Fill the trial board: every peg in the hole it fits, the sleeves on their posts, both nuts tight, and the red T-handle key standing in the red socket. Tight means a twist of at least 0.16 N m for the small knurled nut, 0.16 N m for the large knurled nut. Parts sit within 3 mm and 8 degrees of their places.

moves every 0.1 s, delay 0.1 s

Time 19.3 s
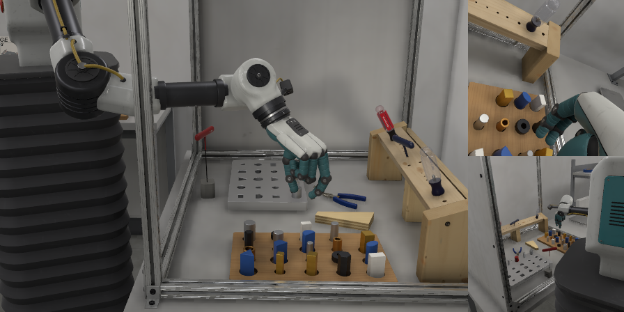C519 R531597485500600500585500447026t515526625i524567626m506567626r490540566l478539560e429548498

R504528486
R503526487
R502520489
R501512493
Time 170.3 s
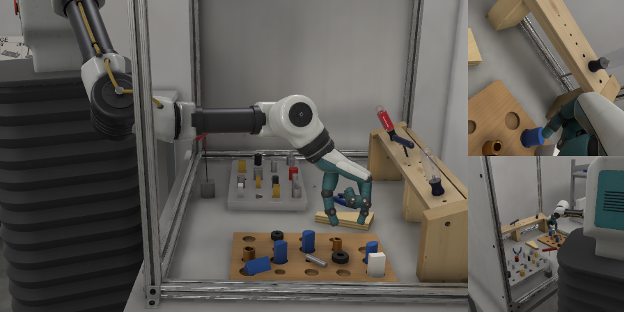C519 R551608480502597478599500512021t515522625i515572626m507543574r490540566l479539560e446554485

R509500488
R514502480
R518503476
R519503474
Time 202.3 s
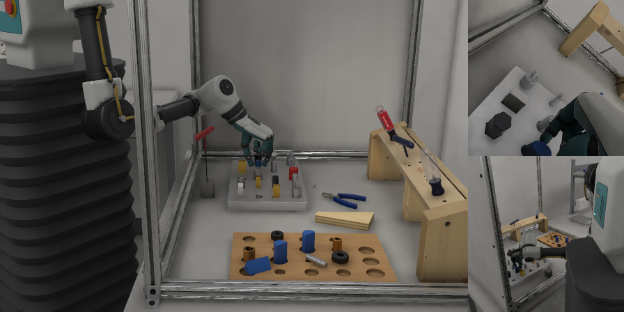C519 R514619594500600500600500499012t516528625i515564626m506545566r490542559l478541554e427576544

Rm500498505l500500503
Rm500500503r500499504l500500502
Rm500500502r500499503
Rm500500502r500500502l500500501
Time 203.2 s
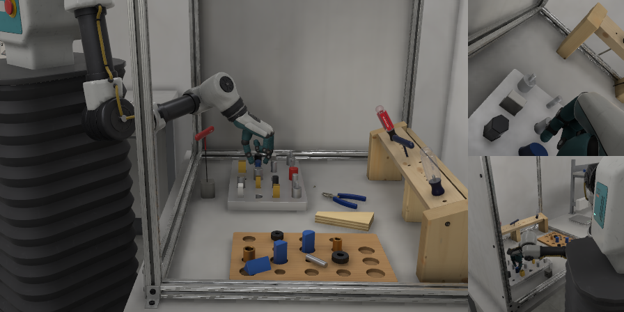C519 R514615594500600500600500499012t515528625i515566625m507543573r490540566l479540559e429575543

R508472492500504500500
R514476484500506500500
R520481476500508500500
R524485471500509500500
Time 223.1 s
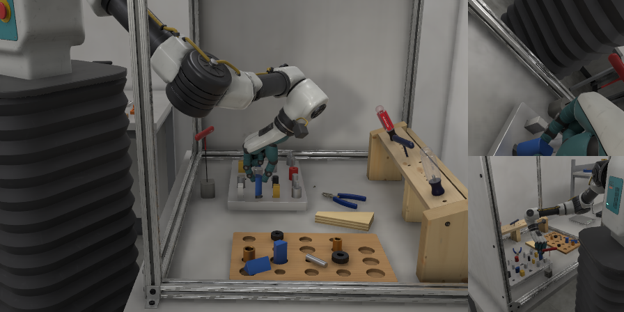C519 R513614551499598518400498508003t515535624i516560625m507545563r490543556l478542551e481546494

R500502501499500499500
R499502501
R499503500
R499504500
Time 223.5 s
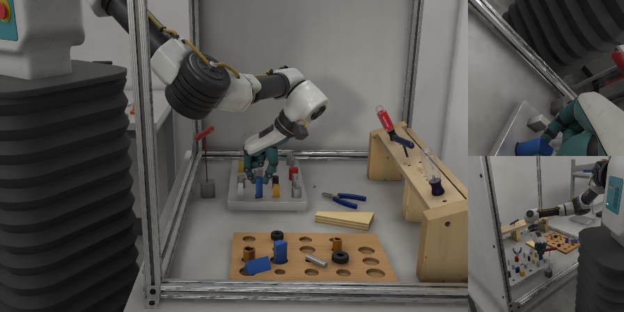C519 R513616551500598518400499508003t515535624i516560625m507545563r490543556l478542551e480547495

R499505500
R499505501
R500505501
R500505501
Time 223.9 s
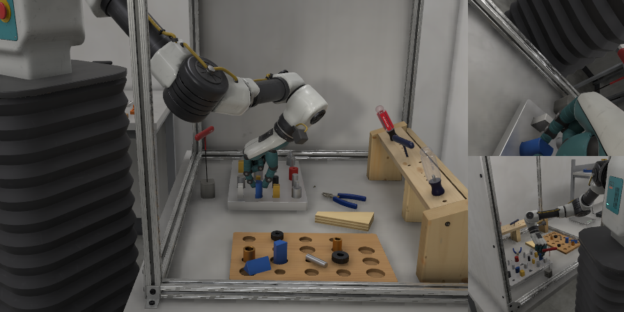C519 R513618551500598518400499508003t515535624i516560625m507545563r490543556l478542551e479550497

R499503500
hold
hold
hold
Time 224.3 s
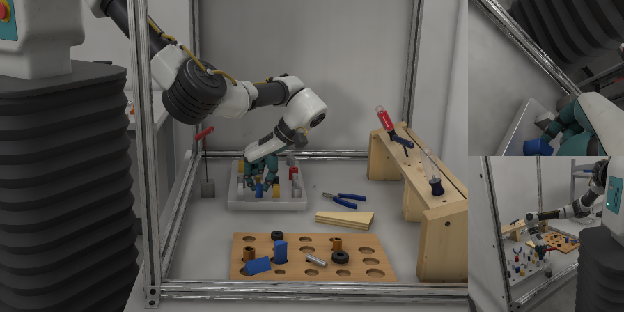C519 R513620551500598517400499508004t515534625i516561625m507545563r490543556l478542551e479550497

Rt501507498i501493498
Rt500499500i500499500
Rt500498500i500502500
Rt500496500i500504500
Ri500504500
hold
Rt500497500i499500500m500500503r500500503l500499501
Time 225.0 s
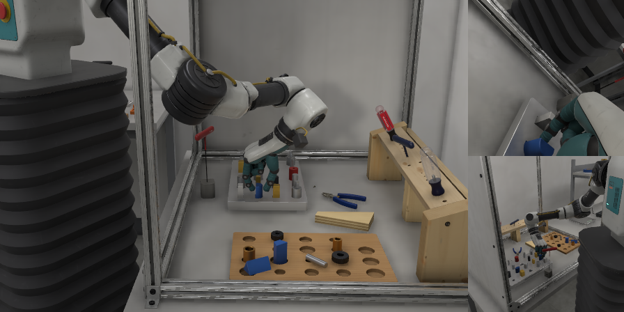C519 R513620551500598517400499508010t515530625i516565625m507545563r490543556l478542551e479550497

Ri499500500m500499506r500498506l500498505
Rm500498508r500499504l500498504
Rm499500505r500497504l501499506
Rm499501504r500499504
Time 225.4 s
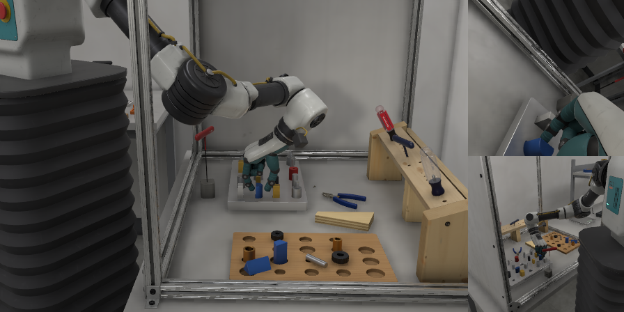C519 R513620551500598517400499508011t515528625i515565625m507544570r490541561l478539555e479550497

Rm499500502r500498503l501500504
Rm500500502r500500502l500500502
R499495501i500501500m500500502r500500502
R499487501m500500502l500500501
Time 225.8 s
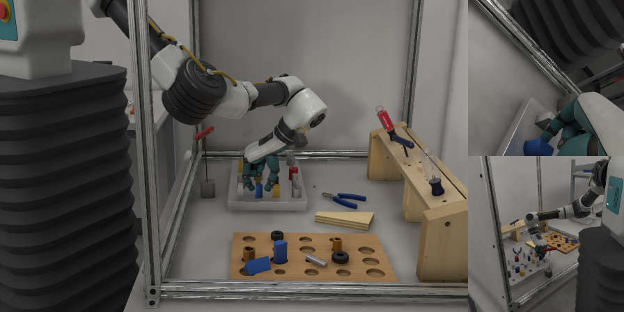C519 R513619551500598518400499508012t515528625i515565625m506544572r490540565l479539559e479550497

R499478501500501500500
R500471502500502500500
R501473504500504500500m500500501
R504480509500508501500
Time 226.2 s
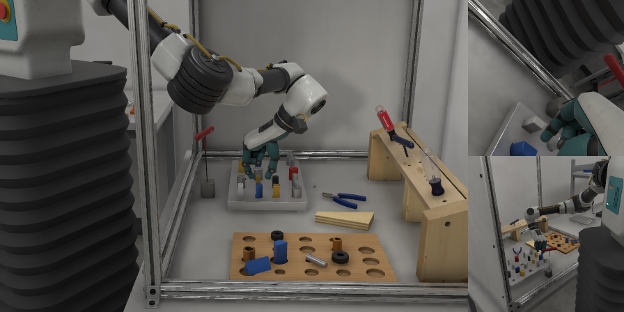C519 R513609552501598517401499511012t515528625i515566625m506544574r490540566l479539560e483542492

R507489513500513501500
R509495516500515500500
R509498517500517499500
R509498518500518500500
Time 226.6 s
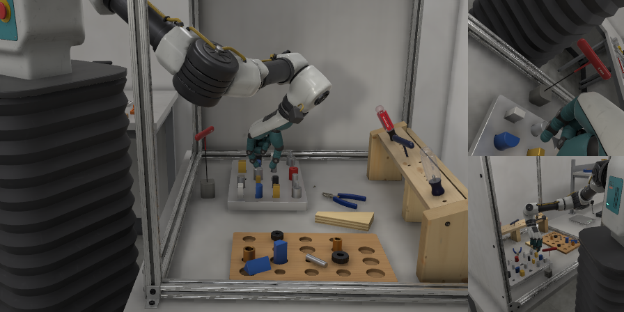C519 R517607558504599517405499531012t515528625i515566625m506544574r490540566l479539560e484541493

R510498518500518500500
R510498518500517499500
R510498519500518499500
R510498519500518500500
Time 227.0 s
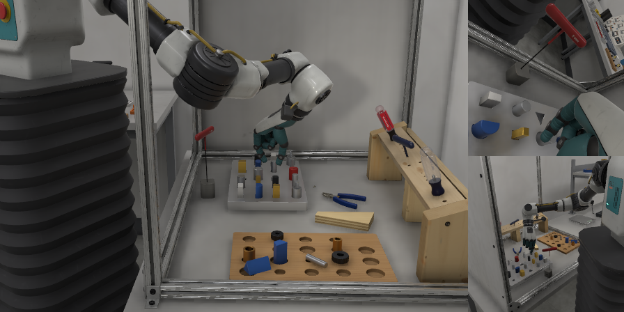C519 R522607565508599515416499555012t515528625i515566625m506544574r490540566l479539560e484543495

R510498518500518500500
R510498518500518499500
R510498518500517499500
R510498518500518499500
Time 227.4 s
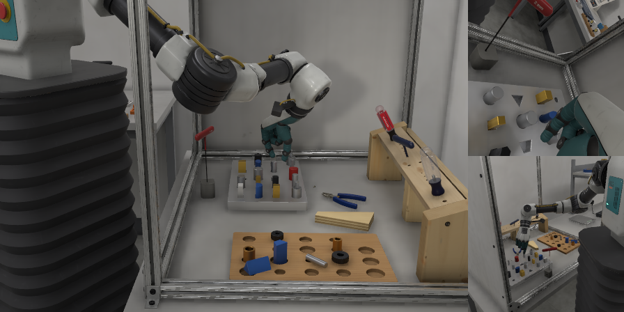C519 R527606573512599512433499574012t515528625i515566625m506544574r490540566l479539560e483546497

R509498518500518499500
R510497519500518499500
R509497518500517500500
R508498516500515499500
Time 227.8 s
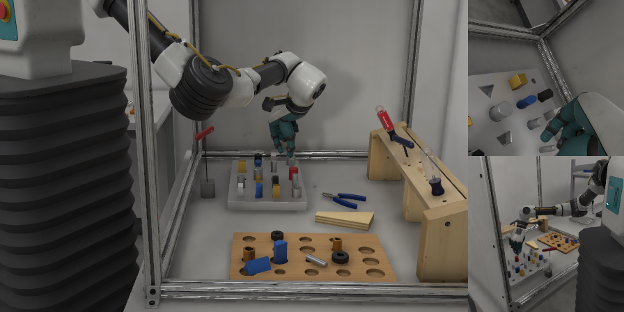C519 R532606580515599508455500589012t515528625i515566625m506544574r490540566l479539560e481550501

R506499513500514499500
R506498509500513499500
R505498502500513500500
R504499496500513500500
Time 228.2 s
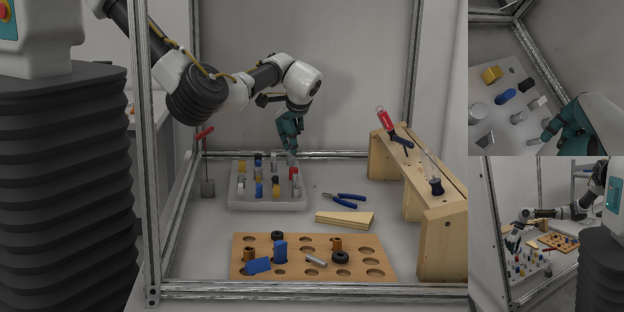C519 R535606583516599505473500596012t515528625i515566625m506544574r490540566l479539560e479553503

R503500491500514499500
R503500489500515499500
R504500487500516500500
R505500487500517500500
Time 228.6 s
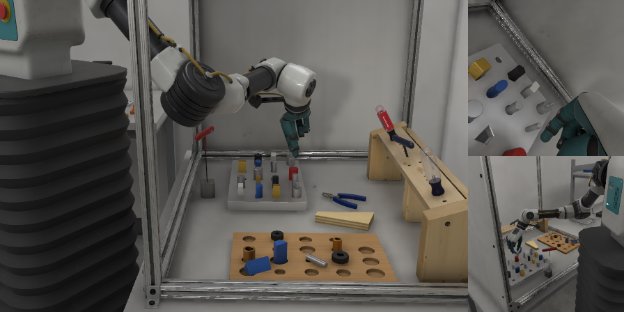C519 R537606579517599501495500600012t515528625i515566625m506544574r490540566l479539560e477551497

R505500487500518499500
R504500487500518499500
R504500487500518500500
R505499487500518500500
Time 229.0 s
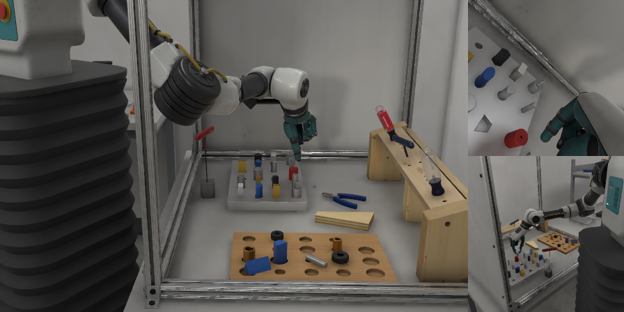C519 R539607573517599497521500598012t515528625i515566625m506544574r490540566l479539560e475548491

R505499487500518500500
R504500487500518500500
R504500487500518500500
R505500488500518499500
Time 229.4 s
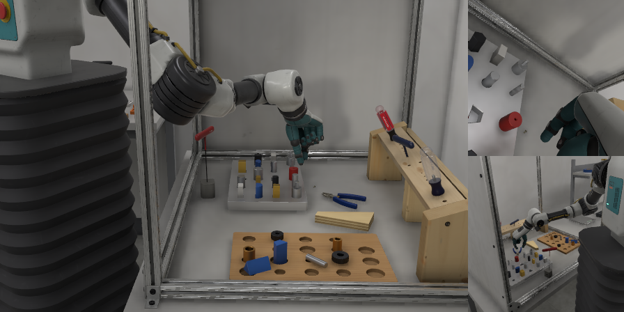C519 R541607567515599493546499589012t515528625i515566625m506544574r490540566l479539560e473547487

R505500487500518499500
R505500487500518500500
R505500487499518500500
R506500487499518500500
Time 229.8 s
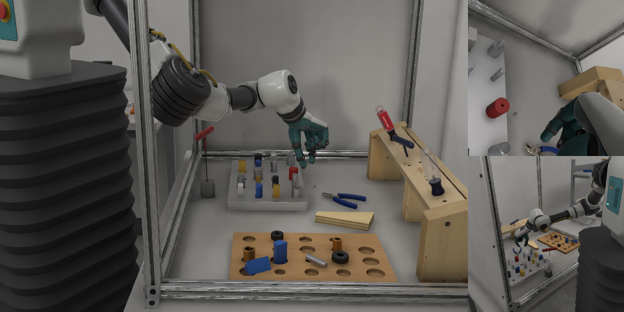C519 R543608561513599489567499574012t515528625i515566625m506544574r490540566l479539560e471548486

R505500487500517500500
R505499487500517500500
R505499487499518500500
R505500487499518500500
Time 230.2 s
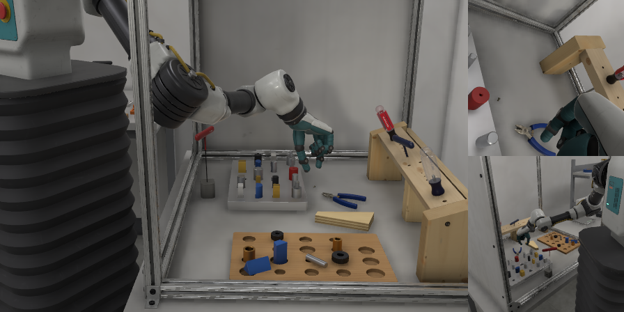C519 R546608555509599486584500554012t515528625i515566625m506544574r490540566l479539560e470549486

R505500487500518500500
R505499487500518500500
R505499487499518499500
R505500487499518500500
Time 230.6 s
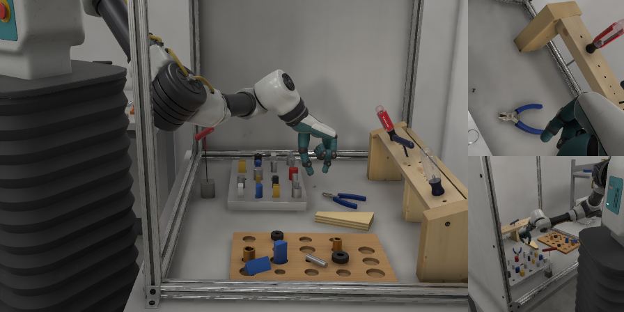C519 R548608548506599484595500530012t515528625i515566625m506544574r490540566l479539560e469551488

R505500487499517500500
R506499486500517500500
R505500486500518500500
R505500486499518500500
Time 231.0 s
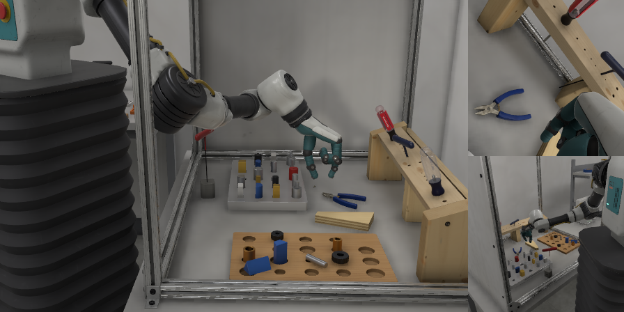C519 R550609542501599483600500505012t515528625i515566625m506544574r490540566l479539560e470552490

R505500487499518500500
R505500487499518500500
R505500487500518500500
R505500487500517500500
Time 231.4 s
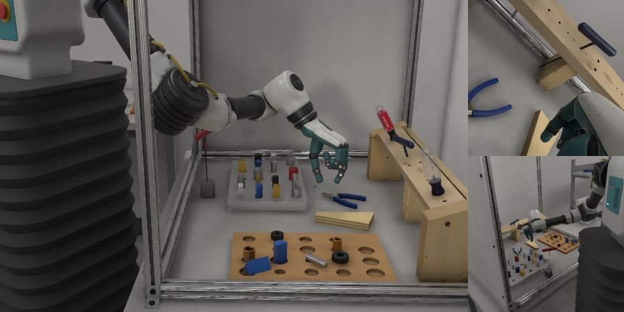C519 R552610536496599484598500478012t515528625i515566625m506544574r490540566l479539560e471554494

R506499486499517500500
R505499487499517500500
R504499488499516500500
R504500490500514500500
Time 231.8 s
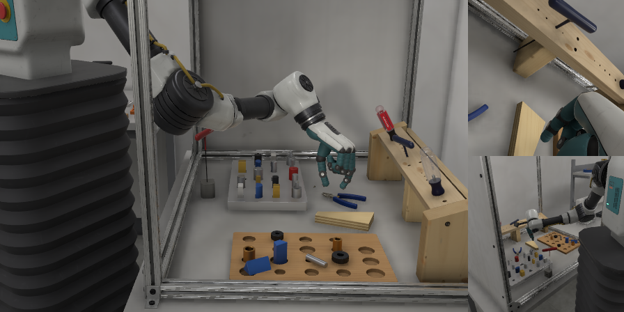C519 R554610530492598484589500455012t515528625i515566625m506544574r490540566l479539560e473555498

R503499492500511500500
R502499494500508500500
R500499496499505500500
hold
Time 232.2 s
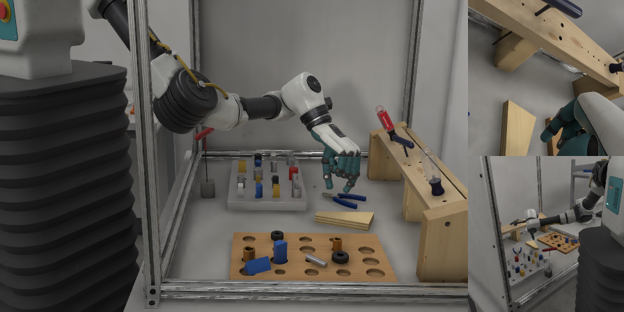C519 R556610528490598486583500444012t515528625i515566625m506544574r490540566l479539560e474555500

R499498501
hold
hold
B500501496
B500504485
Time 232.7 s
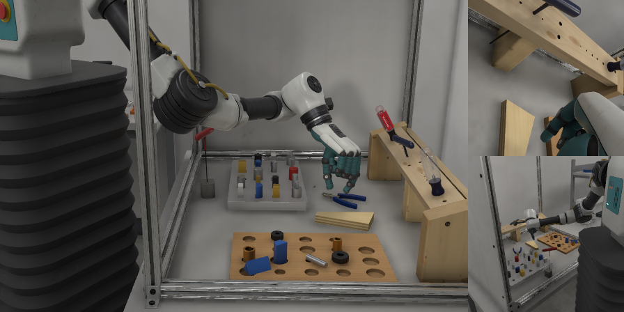C519 R555610527490598485583500444012t515528625i515566625m506544574r490540566l479539560e474555500

B500509469
B500514453
B500518441
B500520434
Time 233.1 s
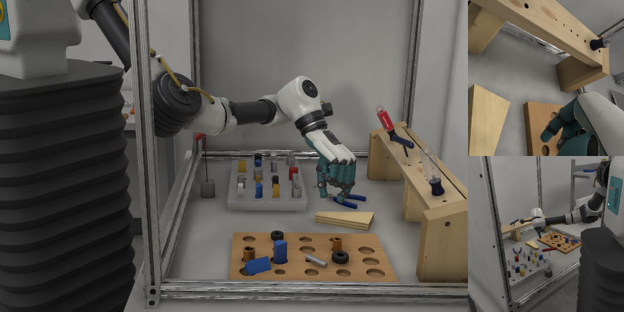C519 R546610510488598487575500434012t515528625i515566625m506544574r490540566l479539560e462556493

B500521430
B500521431
B500519437
B500515447
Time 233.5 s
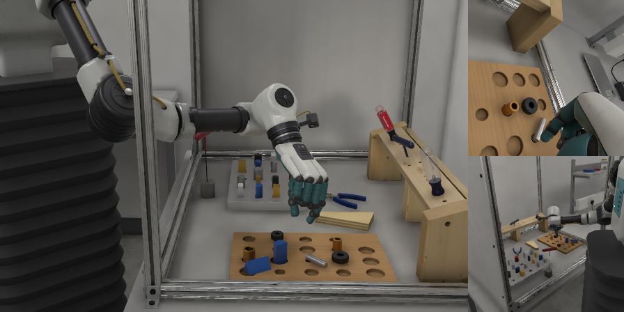C519 R526610485486598489560500420012t515528625i515566625m506544574r490540566l479539560e441555486

B500511462
B500507478
hold
hold
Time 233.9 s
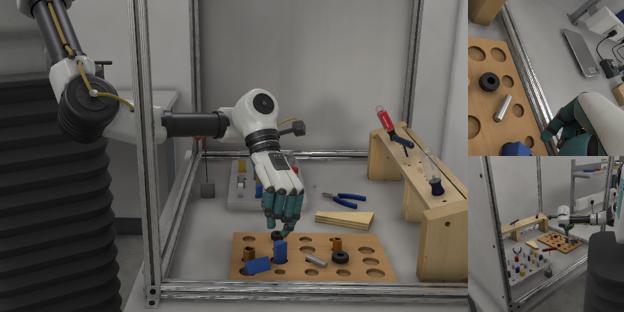C519 R518610477485598491554500416012t515528625i515566625m506544574r490540566l479539560e432555484

hold
hold
hold
hold
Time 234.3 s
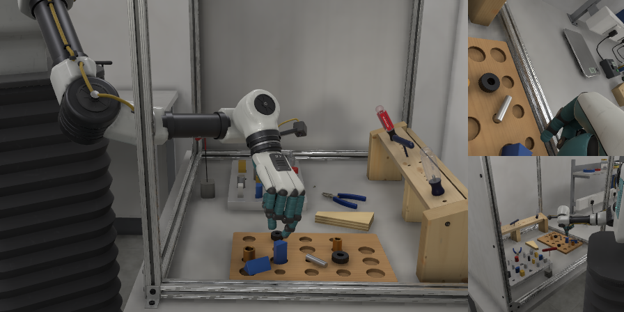C519 R518610477485598490554500416012t515528625i515566625m506544574r490540566l479539560e433555484

hold
hold
R500504501t500498500i500501500
R501508502500499500500
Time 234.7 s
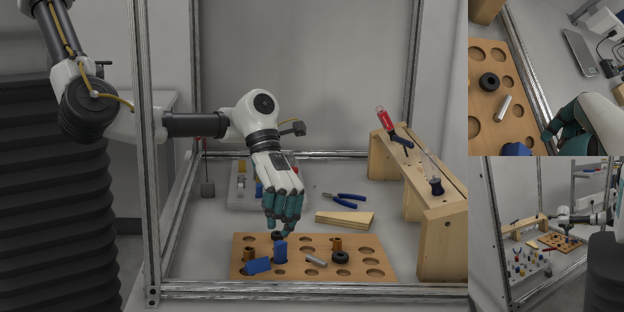C519 R518611477485598490554500416013t515528625i515567625m506544574r490540566l479539560e433556484

R501510503i500501500
R501510503500499500500
R500510502
R500508501
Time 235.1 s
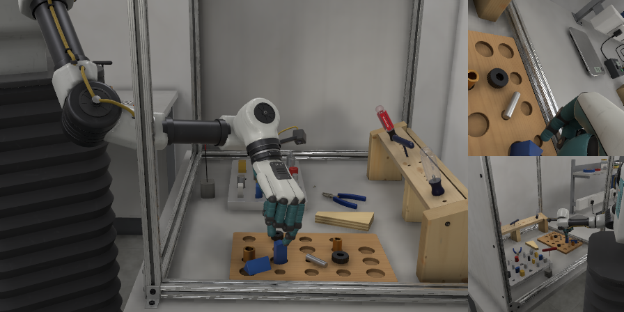C519 R519616478485598491555500416015t515526625i515567626m506544574r490540566l479539560e433558488

R500508501
R500507501
R499503500
R499500500
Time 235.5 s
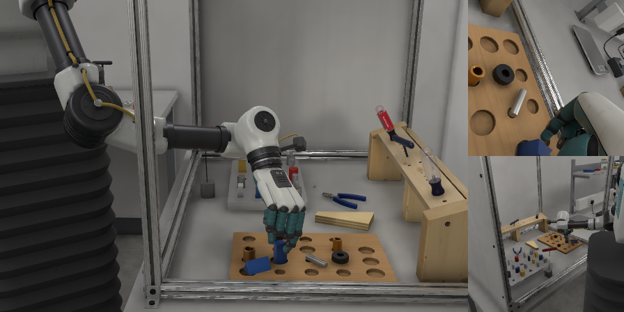C519 R519619478485598491555500416015t515526625i515567626m506544574r490540566l479539560e433560490

hold
hold
Rt500506500i500495500
hold
Rt500506500i500494500
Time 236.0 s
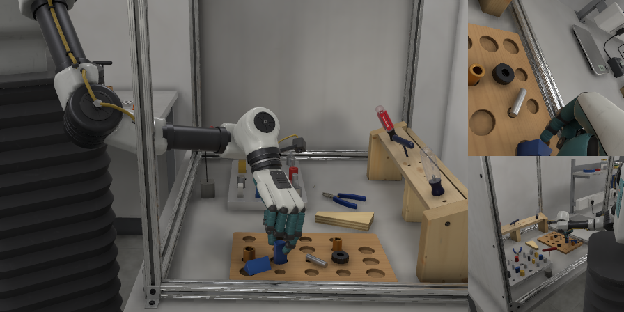C519 R519619478485598491555500416009t515530625i515564626m506544574r490540566l479539560e433560490

Rt500505500i500494500
Rt500505500i500494500
Rt500501500i500497500
Rt501506498i501494498m500500499r500500499l500500499
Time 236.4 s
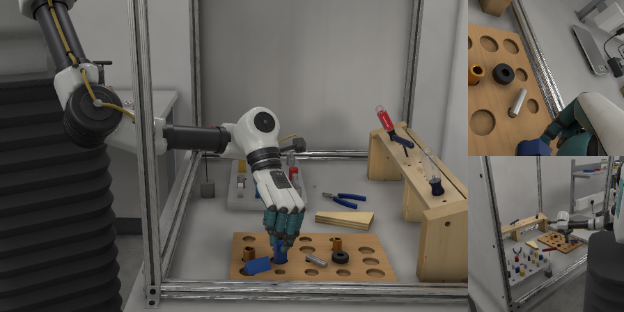C519 R519619478485598491555500417005t515532625i515561626m506544574r490540566l479539560e433560490

Rt502512496i502489496m500500497r500500497l500500497
Rt502516494i503486494l501500497
Rm500500497r500500497
Rt501515495i502485495m500500497r500500497l501501498
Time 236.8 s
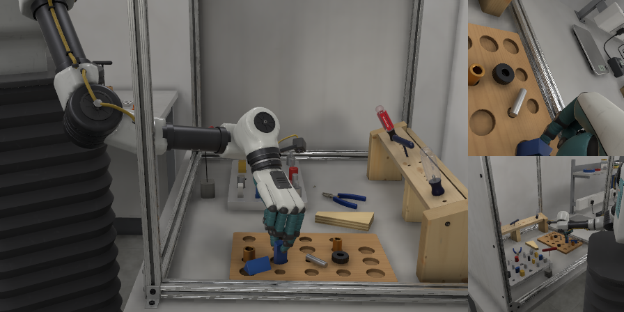C519 R519619478485598491555500416003t515534624i517560625m506544572r490540563l479539557e433560490

Rm500500497l500500498
Rm500500497r500500497l500500498
Rt502515496m500500497r500500497l500500498
hold
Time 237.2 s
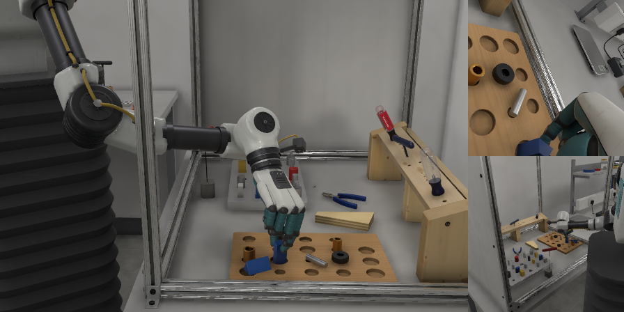C519 R519619478485598491555500416003t515534624i516559626m506544568r490540560l479540554e433560490

R500494501m500500497r500501497l500501498
R500487501
R499479501
R499471501500499500500t502515495m500500497r499501499l500501499
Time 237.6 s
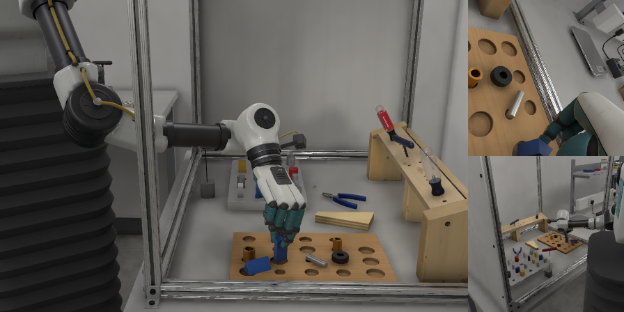C519 R519615478485598490555500417003t515534625i516560626m506544565r490541557l479541552e433558487

R500470504500497500500
R501475508500493500500
R502485512500488500500m500501499r500502499l500501499
R502493514500485500500
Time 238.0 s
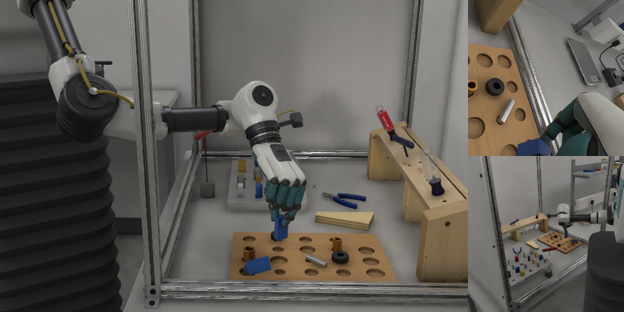C519 R520606480486598489563500422003t515534624i516560626m507545563r490542556l478542551e432553481

R503497516500483500500
R503499516500482500500
R503499516500482500500
R502498517500482500500
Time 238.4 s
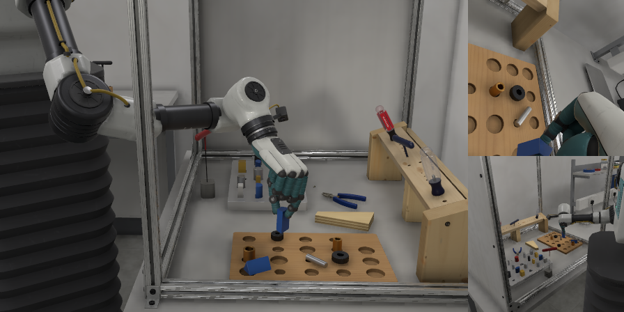C519 R521605486489598486581500441003t515534624i516560626m507545562r490543556l478542551e430553480

R502498517500482500500
R503498517500482500500
R503499517501481500500
R502499517501481500500
